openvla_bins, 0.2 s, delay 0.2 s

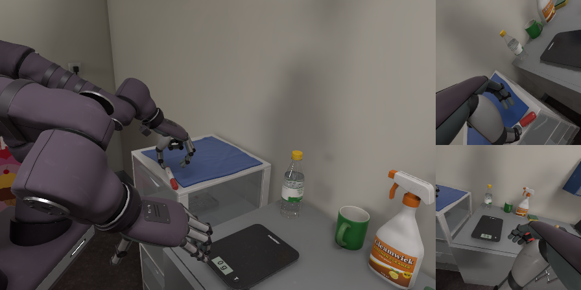R -101 176 536, -14 74 66, 94 -12 33, 114, tips 15 -24 137, 21 109 141, 4 109 141, -13 110 136, -28 111 118. L -136 56 981, -8 85 52, -94 10 -31, 40, tips 15 -14 140, 24 -69 141, 6 -70 141, -9 -32 70, -22 -32 63. Camera 509, 2 -93 -38

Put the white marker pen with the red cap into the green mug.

128 128 128 128 128 128 255 128 128 128 128 128 128 128 128 128 128 128 128 128 128 128 128 134 130 128 128 128 89 128 128 128 128 129 128 128 128 128 128 128 128 128 128 128
